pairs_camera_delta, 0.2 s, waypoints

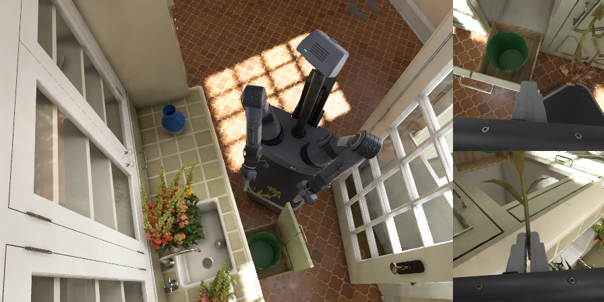R 97 197 1530, -18 92 35, 25 38 -89, 5. L 372 264 1540, -40 57 72, -44 -81 39, 0. Camera 2443, -4 -43 -90

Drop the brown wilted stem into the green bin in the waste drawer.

R: position x=+20 y=+48 z=+16 rotation rx=-2.4 ry=-11.7 rz=-3.8 grip=-5 | L: position x=+20 y=+23 z=+42 rotation rx=-2.0 ry=-2.7 rz=+2.4 grip=+1
